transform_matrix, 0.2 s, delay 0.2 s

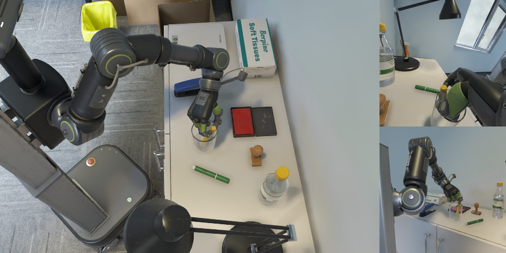R 327 -412 910, -11 -47 -88, -99 -4 14, 6, tips 18 35 97, 21 64 97, 7 50 63, -12 47 56, -26 45 52. Camera -38 -692 1793, 33 34 -88, 68 -74 -3
matrix: 0.107 -0.988 -0.107 0.327 -0.881 -0.045 -0.470 -0.412 0.460 0.145 -0.876 0.910; gripper: 0.006; thumb: 0.018 0.035 0.097; index: 0.021 0.064 0.097; middle: 0.007 0.050 0.063; ring: -0.012 0.047 0.056; little: -0.026 0.045 0.052

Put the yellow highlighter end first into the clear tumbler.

matrix: 0.107 -0.989 -0.107 0.326 -0.883 -0.045 -0.468 -0.410 0.458 0.144 -0.877 0.904; gripper: 0.000; thumb: 0.019 0.038 0.096; index: 0.021 0.061 0.096; middle: 0.007 0.050 0.064; ring: -0.012 0.047 0.057; little: -0.025 0.045 0.053
